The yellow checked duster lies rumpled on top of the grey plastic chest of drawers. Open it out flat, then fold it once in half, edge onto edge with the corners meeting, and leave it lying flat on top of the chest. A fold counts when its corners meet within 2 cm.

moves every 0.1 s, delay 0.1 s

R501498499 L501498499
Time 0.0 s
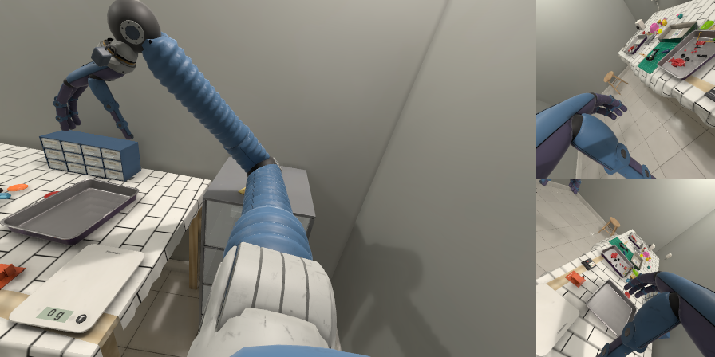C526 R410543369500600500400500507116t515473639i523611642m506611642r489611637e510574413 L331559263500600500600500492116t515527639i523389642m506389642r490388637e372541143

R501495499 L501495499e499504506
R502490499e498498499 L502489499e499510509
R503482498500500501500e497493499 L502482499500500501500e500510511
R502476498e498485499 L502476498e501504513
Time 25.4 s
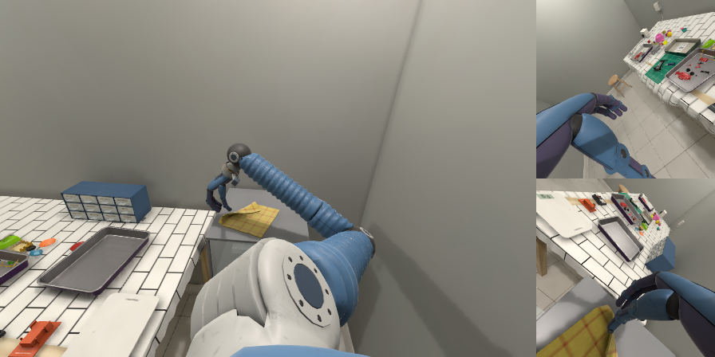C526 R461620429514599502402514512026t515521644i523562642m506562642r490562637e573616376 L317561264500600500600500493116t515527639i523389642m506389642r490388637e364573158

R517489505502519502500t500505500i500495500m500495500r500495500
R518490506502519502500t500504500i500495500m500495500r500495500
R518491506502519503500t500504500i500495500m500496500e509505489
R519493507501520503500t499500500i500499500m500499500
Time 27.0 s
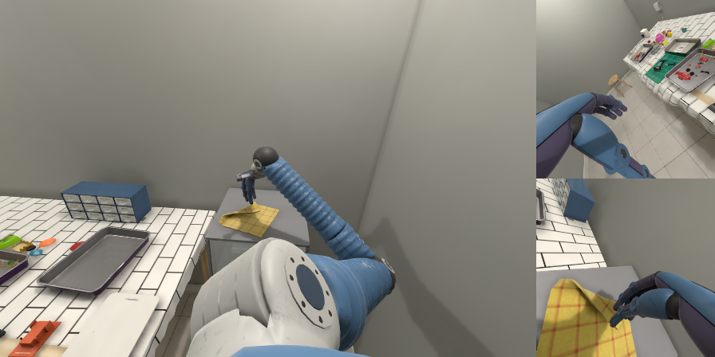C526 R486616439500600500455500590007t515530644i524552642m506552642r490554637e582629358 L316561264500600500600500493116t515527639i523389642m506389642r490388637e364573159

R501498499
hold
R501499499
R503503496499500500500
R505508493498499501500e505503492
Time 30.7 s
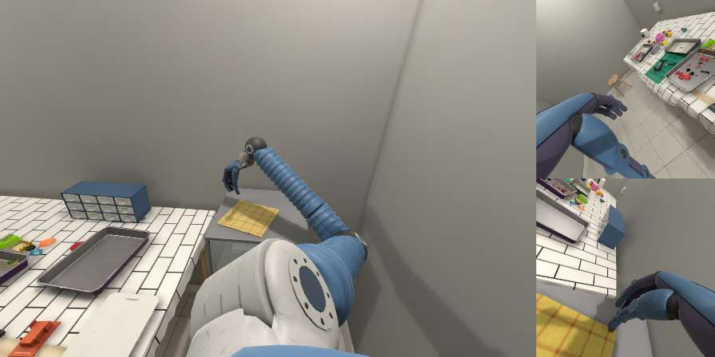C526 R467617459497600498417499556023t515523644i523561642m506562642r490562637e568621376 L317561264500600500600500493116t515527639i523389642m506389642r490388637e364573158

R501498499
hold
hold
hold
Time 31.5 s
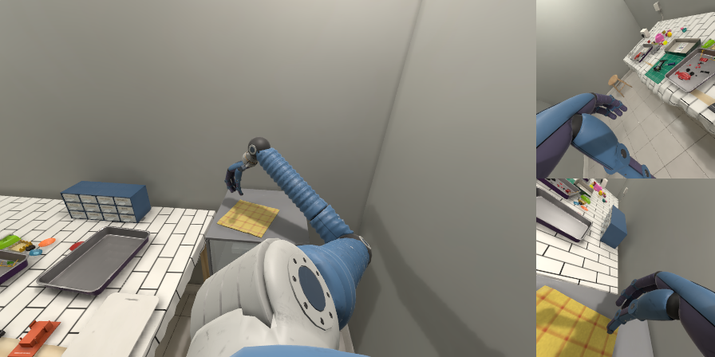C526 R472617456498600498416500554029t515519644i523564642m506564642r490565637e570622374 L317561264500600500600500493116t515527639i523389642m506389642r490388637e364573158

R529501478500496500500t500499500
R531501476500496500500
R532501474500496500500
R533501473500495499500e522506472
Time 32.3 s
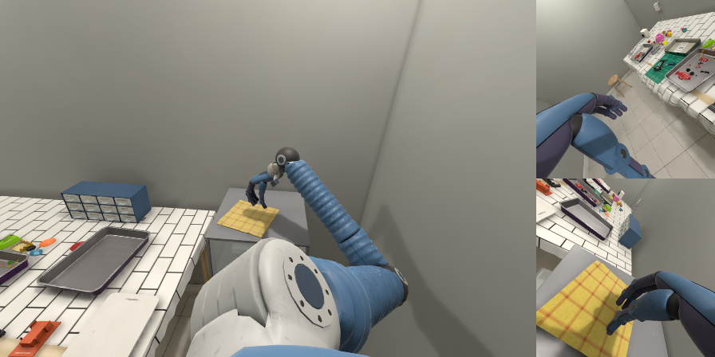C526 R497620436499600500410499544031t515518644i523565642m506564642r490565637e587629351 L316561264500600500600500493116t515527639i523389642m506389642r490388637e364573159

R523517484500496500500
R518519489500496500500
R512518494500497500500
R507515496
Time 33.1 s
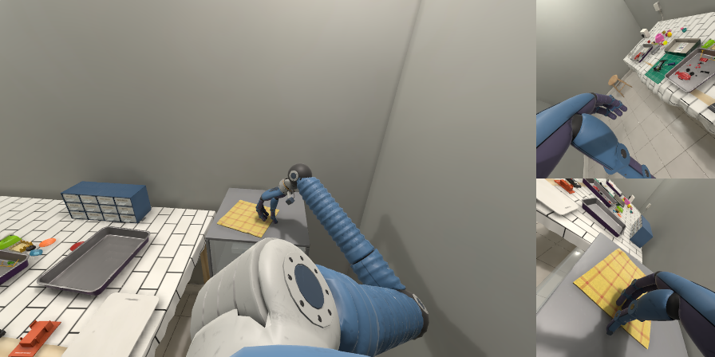C526 R507633429500600500407500537031t515518644i523565642m506564642r490565637e592635335 L316561264500600500600500493116t515527639i523389642m506389642r490388637e364573159

hold
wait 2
Rt500502500i500498500m500499500r500498500
Rt500505500i500495500m500495500r500495500
Rt500505500r500495500
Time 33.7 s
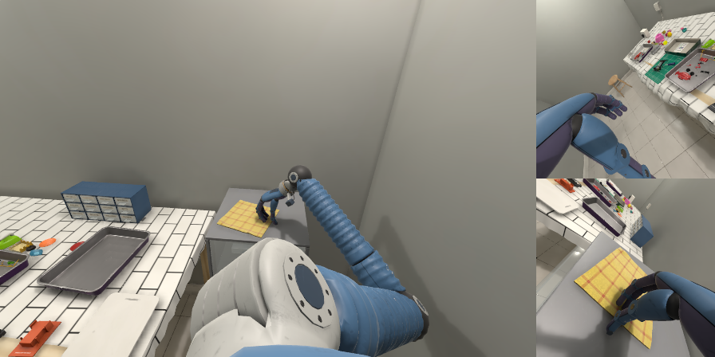C526 R507634430500600500407500537030t515519644i523564642m506564642r490565637e592636335 L316561264500600500600500493116t515527639i523389642m506389642r490388637e364573159

Rt500505500i500495500m500495500r500495500
Rt500505500i500495500m500496500r500495500
Rt500505499i500495500m500496500r500495500
Rt500505499i500495500m500496500r500495500
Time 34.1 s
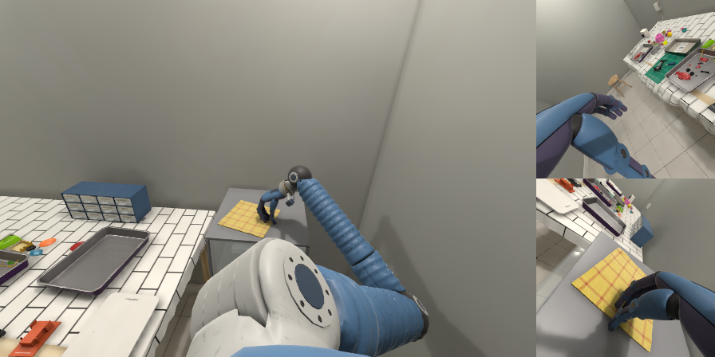C526 R507634430500600500407500537018t515525644i523557642m506558642r490558637e592636335 L316561264500600500600500493116t515527639i523389642m506389642r490388637e364573159

Rt500505499i500495500m500496500r500495500
Rt500505499i500495500m500496500r500495500
Rt500505499i500495500m500496500r500495500
Rt500505499i500495500m500496500r500495500
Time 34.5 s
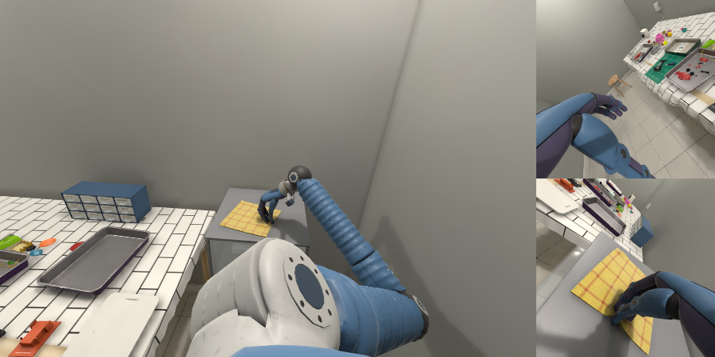C526 R507634430500600500407500537004t515533644i523551642m506553642r490551638e592636335 L316561264500600500600500493116t515527639i523389642m506389642r490388637e364573159

Rt500505499i500494500m500495500r500495500
R501500499t499500500i499499499m500495500r500495500
Rm500495500r500495500
Ri499500499m500494499
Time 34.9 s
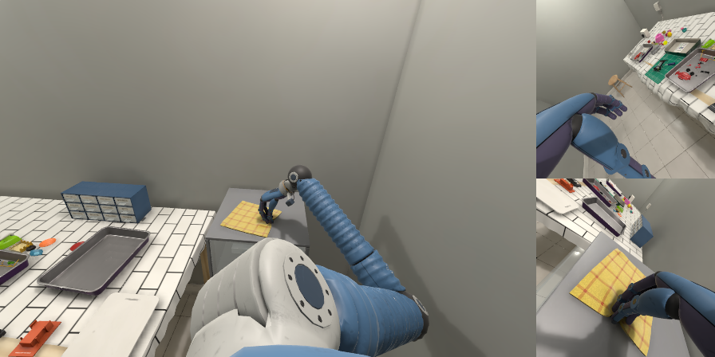C526 R507634430500600500407500537000t515535643i524549643m506549643r490545638e592636335 L316561264500600500600500493116t515527639i523389642m506389642r490388637e364573159

Rm500494499
Rt500503500m500499499r500501500
Rt500509499i499497498m500498498
Rt501514499i499494498m499497498
Rt501515499i499494498m499496498
Ri499495498
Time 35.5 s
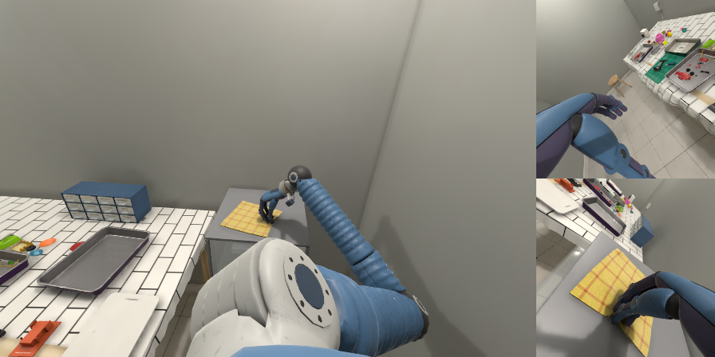C526 R507634430500600500407500537000t515535644i523548641m506547642r490543638e592636335 L316561264500600500600500493116t515527639i523389642m506389642r490388637e364573159

Ri499495498m500495498r500499500
R500499499
R499494499499500498500t501514498
R498489500498500495500
R494484502496500491500
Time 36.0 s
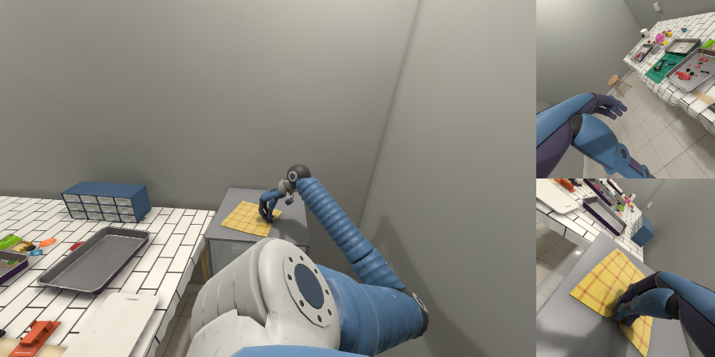C526 R507633430502600499407502537000t515538643i523546641m506547643r490542638e592635336 L316561264500600500600500493116t515527639i523389642m506389642r490388637e363573159

R491482503495500488500t501513498i499495498m500493497
R486483505495500487500
R482486506495500487500
R479491507496500489500t501513499i498494498m499492497
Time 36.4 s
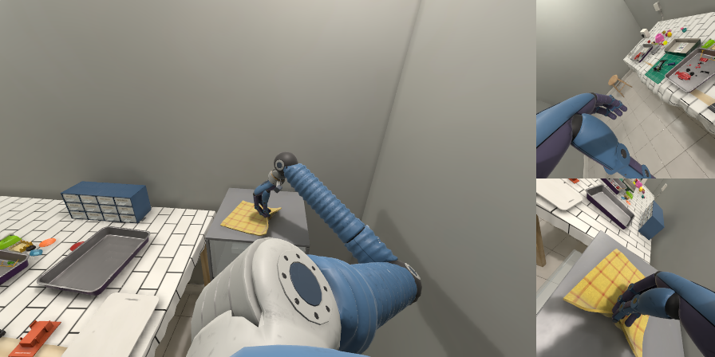C526 R503627431519598492409521537000t515538643i523546641m506547643r490542638e593624349 L316561264500600500600500493116t515527639i523389642m506389642r490388637e364573159

R478496508497500492500
R480500508
R481501507499500498500
R484501505
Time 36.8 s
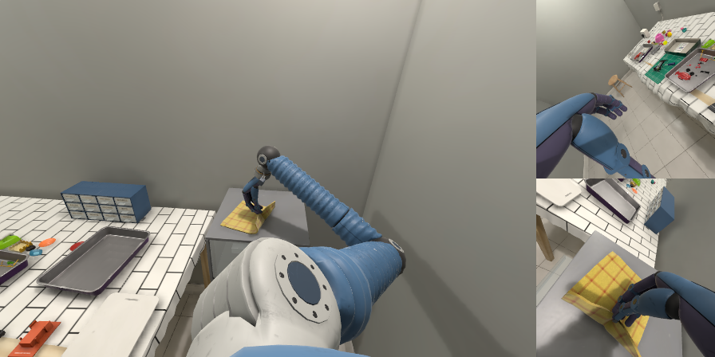C526 R494627434529595488412531536000t514538644i523546642m505547644r490542638e588615363 L316561264500600500600500493116t515527639i523389642m506389642r490388637e364573158

R486500504
R492500502501500500500
hold
Rt502514498
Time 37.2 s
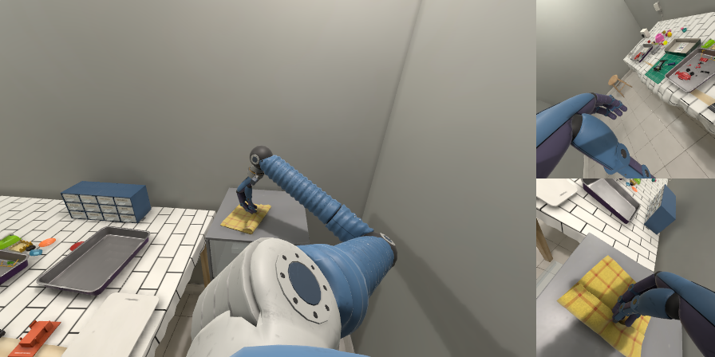C526 R489627436530595488412532535000t514538644i523546642m505547644r490542638e584614367 L316561264500600500600500493116t515527639i523389642m506389642r490388637e364573158

hold
hold
R496498501
R490498503500500499500
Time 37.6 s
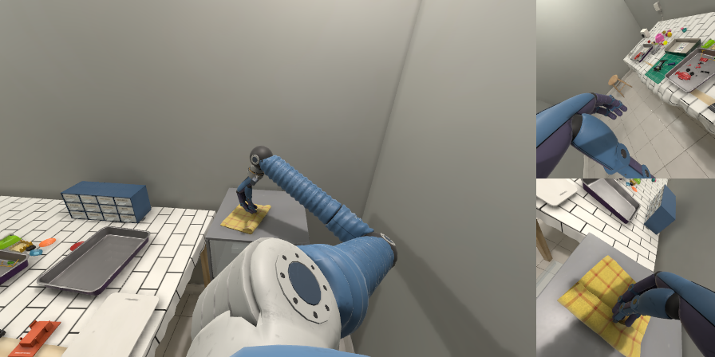C526 R489627436530595488412532536000t514538643i523546642m505547644r490542638e584614367 L316561264500600500600500493116t515527639i523389642m506389642r490388637e364573158

R485499504
R483499505499500499500
R482499506
R481500507500500499500
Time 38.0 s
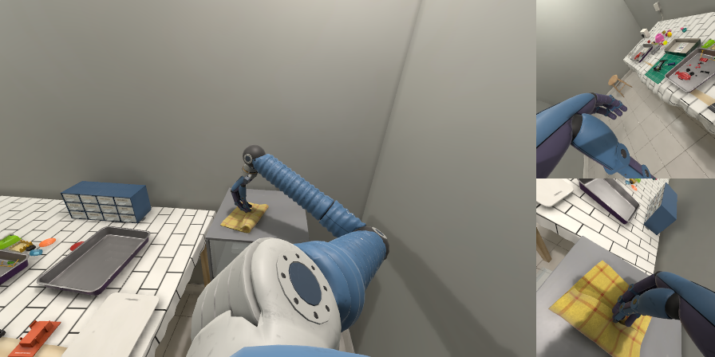C526 R482628439531594487413534535000t514539643i523546642m505547644r490542638e580613372 L316561264500600500600500493116t515527639i523389642m506389642r490388637e364573159

R480501507500500499500
R481501507500500499500
R483502506500500499500
R485502505500500499500
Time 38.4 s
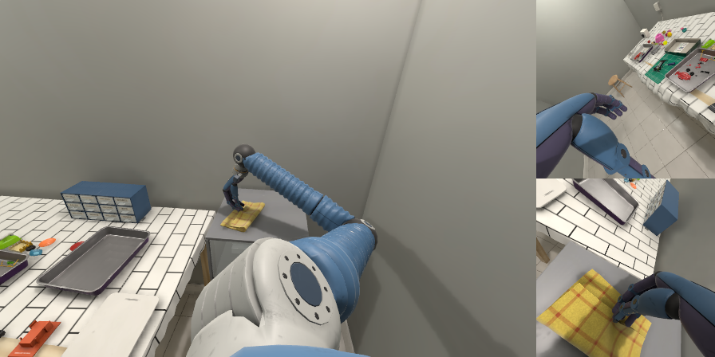C526 R474629442533593487413536535000t514539643i523546642m505547644r490542638e574611378 L317561264500600500600500493116t515527639i523389642m506389642r490388637e364573158

R488501504
R491500503
R495499501500500500500
hold
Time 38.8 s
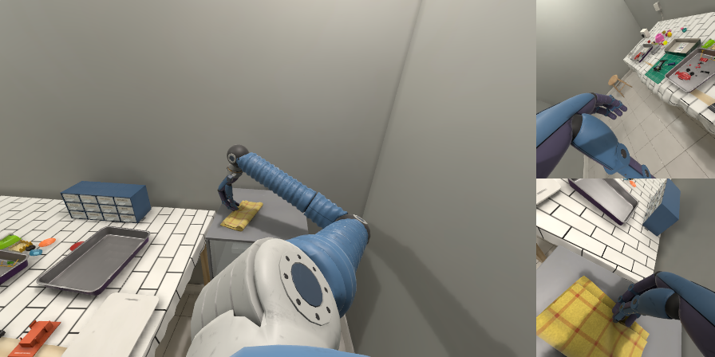C526 R469630444534593486414537535000t514539643i523546642m505547644r490542638e570609382 L317561264500600500600500493116t515527639i523389642m506389642r490388637e364573158

R501498499
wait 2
R498499500
R496500501
R494500501
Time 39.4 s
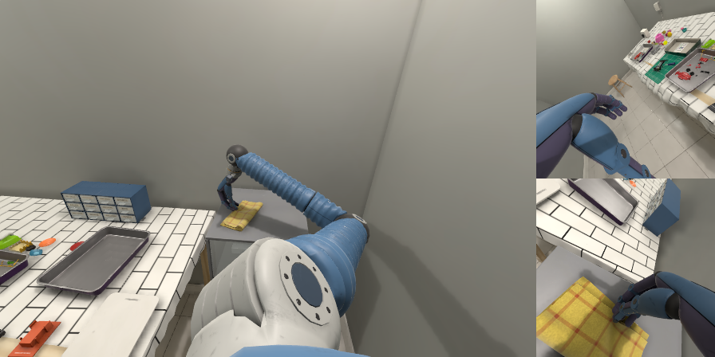C526 R468630444534593486414537535000t514539643i523546642m505547644r490542638e569609383 L317561264500600500600500493116t515527639i523389642m506389642r490388637e364573158

R494499501
R494499501e495495506
R496499501t502513498
R498498500t501507499i499497498m500497497r500504500
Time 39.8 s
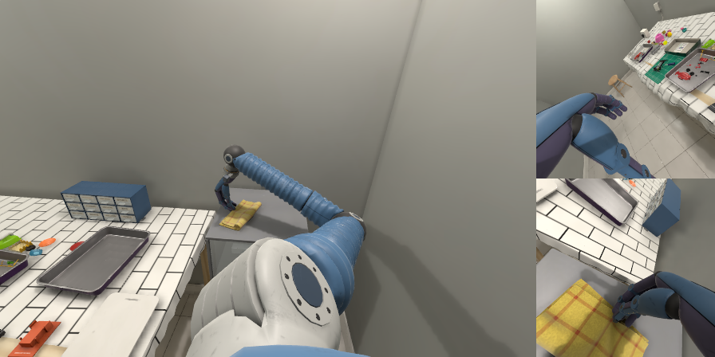C526 R465631445534593486414537535000t514539643i523546642m505547644r490542638e567608384 L317561264500600500600500493116t515527639i523389642m506389642r490388637e364573158

R499497500t501502500i500499499m500498498
R499497500t501494501i500504500m501504499r500509500
R498497500t501489501i500508500m501509499r500510500
Rt500486501i501510500m500511500r500510499
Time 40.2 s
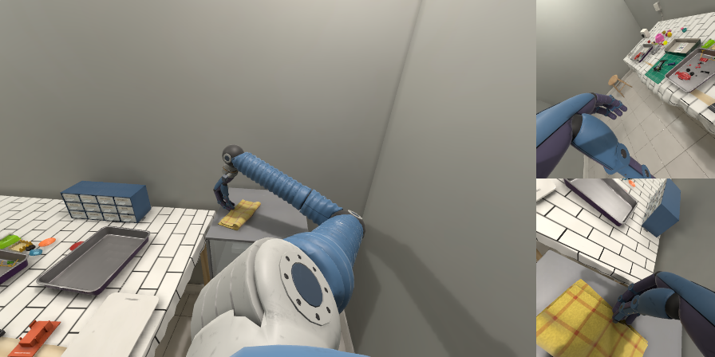C526 R464631446534593486414537535000t514537643i523548642m506547642r490547638e567607385 L317561264500600500600500493116t515527639i523389642m506389642r490388637e364573158

R500497499t500488500i500511500m500511500r500510500
Rt500493500r500508500
Rt500497500
R500497499
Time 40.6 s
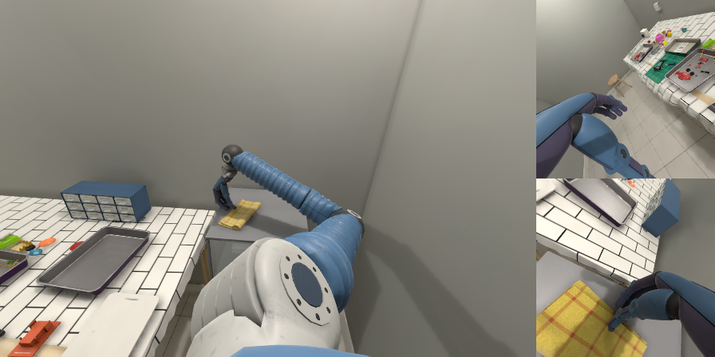C526 R464631446534593486414537535023t515523644i523561642m506560642r490560637e566607385 L317561264500600500600500493116t515527639i523389642m506389642r490388637e364573158

R496494501501501501500t500498500i500501500m500501500r500501500
R491489503502501503500t500498500i500502500m500502500r500502500
R490482504503502505500t500495500i500505500m500505500r500505500
R491475503503502507500t500498500i500501500m500502500r500502500
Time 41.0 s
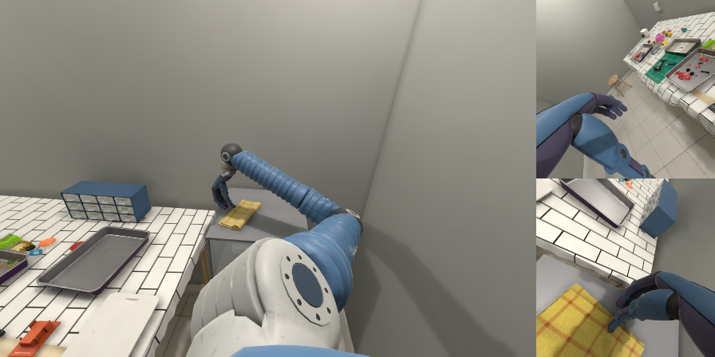C526 R462629447532594487413535536027t515521644i523562642m506562642r490563637e565607386 L317561264500600500600500493116t515527639i523389642m506389642r490388637e364573158

R495468501503503508500t500496500i500503500m500504500r500503500
R500465498504503508500t500498500m500502500
R506464497504503508500t500495500i500505500m500505500r500505500e503504496
R509465495504503508500t500498500i500502500m500501500r500502500e505505494
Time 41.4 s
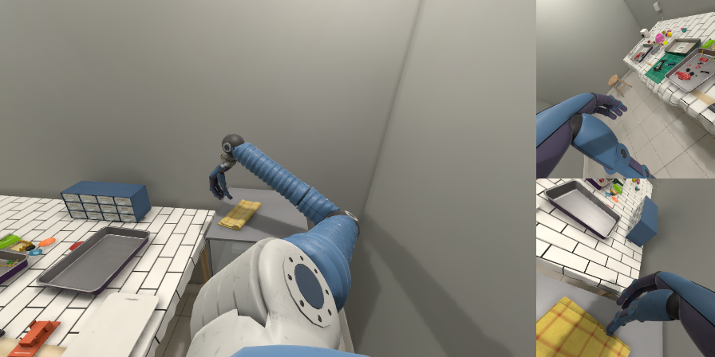C526 R459617448522597491412523541035t515516644i523566642m506567642r489567637e564609386 L317561264500600500600500493116t515527639i523389642m506389642r490388637e364573158

R512468495503503508500t500496500i500504500m500504500r500504500e504506494
R512471495503502507500t500498500i500502500m500502500r500501500
R511476495503502506500t500495499i500505500m500505500r500505500
R509482495502502504500t500493499i500507500m500507500r500507500
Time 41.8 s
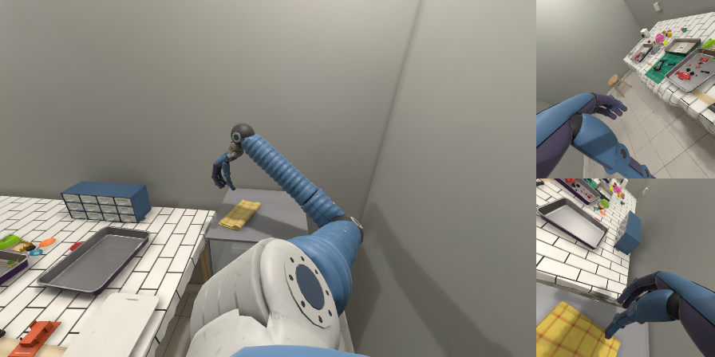C526 R462604447510599495412511545043t515512644i523571642m506571642r489571637e566612383 L317561264500600500600500493116t515527639i523389642m506389642r490388637e364573158

R506490497501501502500t500490499i500509500m500509500r500510500
R502495498t500489498i500510500m500510500r500510500
Rt500489498i500511500m500510500r500510500
Rt500489498i500511500m500511500r500510500
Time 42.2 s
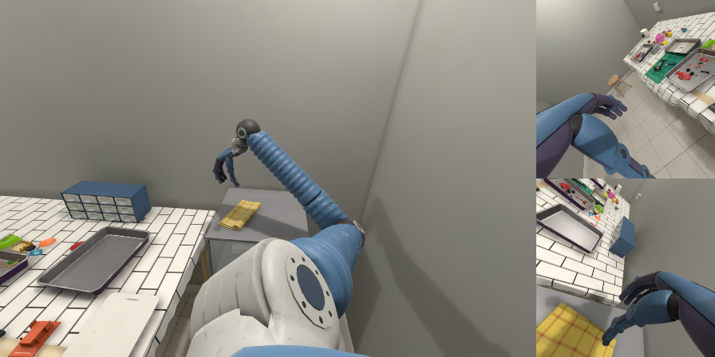C526 R464600446506600497412506547063t515502643i523581642m506581642r489582637e566613382 L317561264500600500600500493116t515527639i523389642m506389642r490388637e364573158

Rt500488500i500509500m500509500r500509500
hold
hold
R501503494t500502499i500497500m500497500r500497500
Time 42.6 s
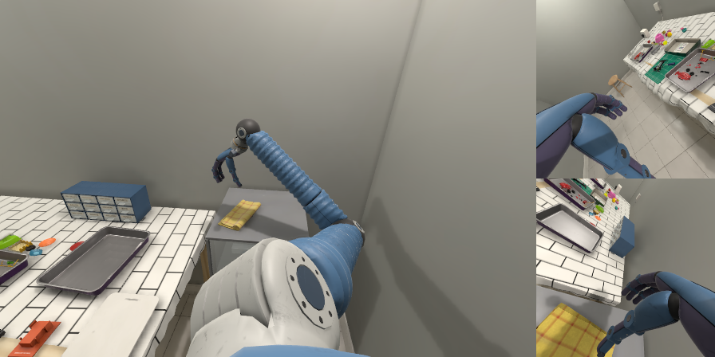C526 R464600446506600497412506547088t515489643i523593642m506593642r489593638e566613382 L317561264500600500600500493116t515527639i523389642m506389642r490388637e364573158

R501508489501499499500t500507499i500493500m500494500r500493500
R500513485503498498500t500510500i500491500m500491500r500491500
R500517482503498498500t500511501i500490500m500490500r500490500
R500521480503498497500t500510502i500490500m500489500r500490500
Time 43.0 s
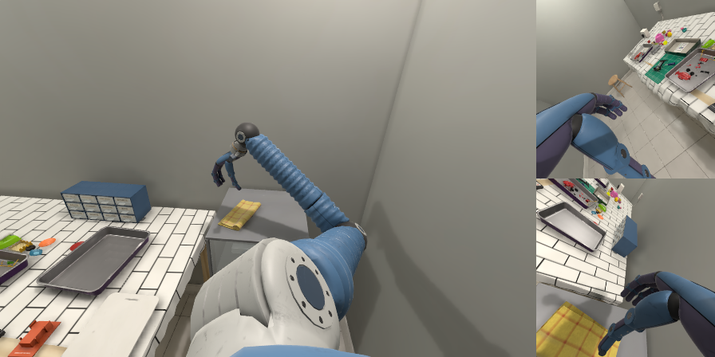C526 R464604442508600499411507546077t515494642i523586642m506587642r489587637e568615380 L317561264500600500600500493116t515527639i523389642m506389642r490388637e364573158

R500522479504498497500t500510502i500489500m500489500r500489500
R500523479504497497500t500511501i500489500m500489500r500489500
R500523480503497498500t500511501i500489500m500490500r500489500e512505487
R500521482503498498500t500509500i500495500m500495500r500495500e511504488
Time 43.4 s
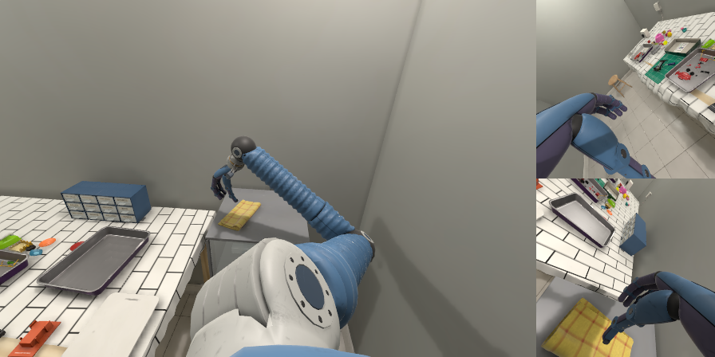C526 R464614434512599505410509543050t515508644i523572642m506573642r489573638e573619374 L317561264500600500600500493116t515527639i523389642m506389642r490388637e364573158

R500519484503498498500t500504500i500497500m500497500r500497500
R500515487502498498500
R500512490501499499500t500505500i500496499m500497499
R500505494t500501500i500499500m500499500
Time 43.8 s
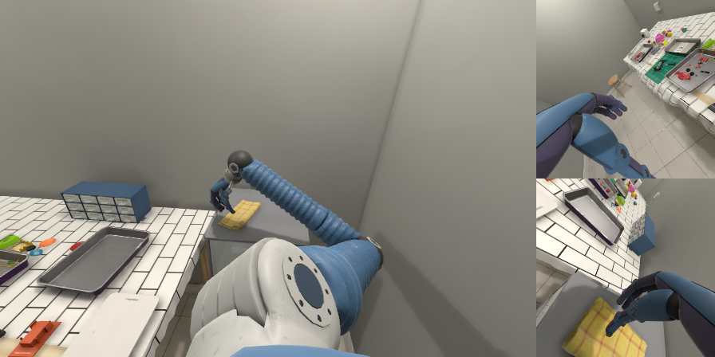C526 R463623428515598509409510541035t515516644i523566642m506567642r489567638e577620369 L317561264500600500600500493116t515527639i523389642m506389642r490388637e364573159

R501501497501500500500
hold
Ri500501500
R501496499t500498500i500502500m500502500r500501500
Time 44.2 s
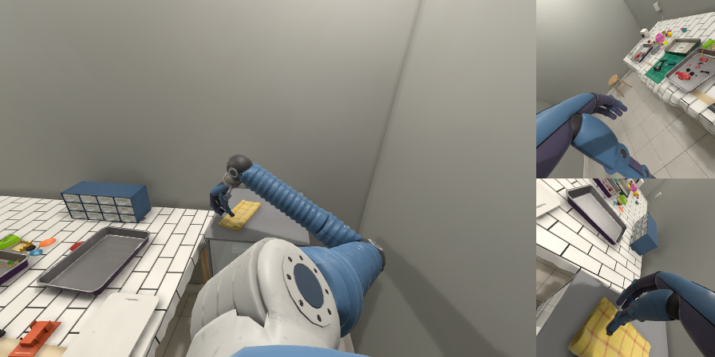C526 R463625427515598511409510541033t515517644i523565642m506565642r489567638e578621368 L317561264500600500600500493116t515527639i523389642m506389642r490388637e364573159

R501489500499501501500t500495500i500505500m500505500r500505500
R501480501498502503500t500492499i500508500m500508500r500508500
R502472502498503504500t500490499i500510500m500510500r500510500
R504466503498504505500t500489499i500511500m500510500r500510500
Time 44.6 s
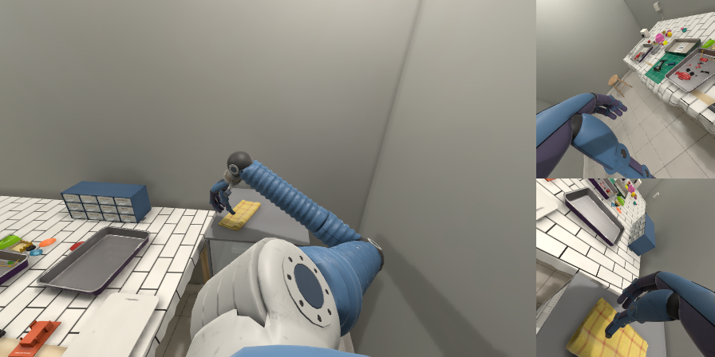C526 R463621427514599509410509542043t515513644i523570642m506571642r489572638e577621369 L317561264500600500600500493116t515527639i523389642m506389642r490388637e364573159

R507463504497505506500t500488498i500511500m500511500r500510500
R510462505497505506500t500489498i500510500m500511500r500511500
R511464506497505505500t500489498i500510500m500511500r500511500
R512468506497505505500t500489501i500510500m500510500r500511500e496495507
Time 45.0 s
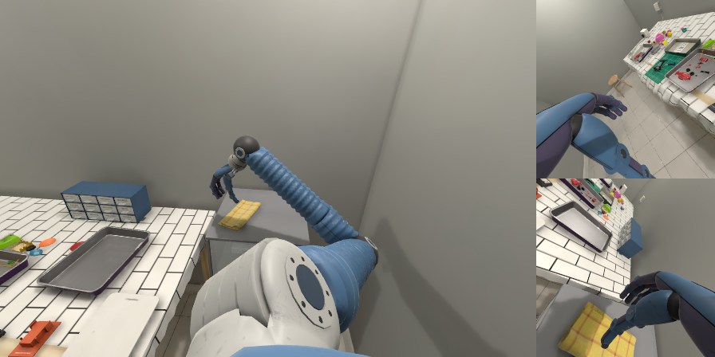C526 R465607429506600505412503548070t515499643i523585642m506585642r489585638e574621372 L317561264500600500600500493116t515527639i523389642m506389642r490388637e364573159

R511473506498504504500t500488500i500511500m500510500r500510500
R510480504498503503500t500494500
R506488501t500495498
hold
